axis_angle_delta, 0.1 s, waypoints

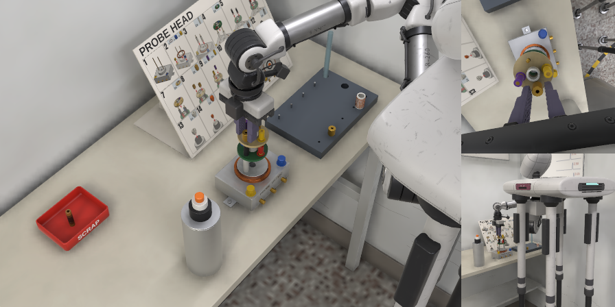R 597 66 189, 0 0 -100, -100 -1 0, 23. Base. Camera -96 766 1258, 48 -45 -76, -70 -72 -1

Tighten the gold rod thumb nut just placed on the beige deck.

position: 0.0 0.0 0.7; rotation: 0.00 0.00 1.00 36.3
base: 0.1 0.0 0.0
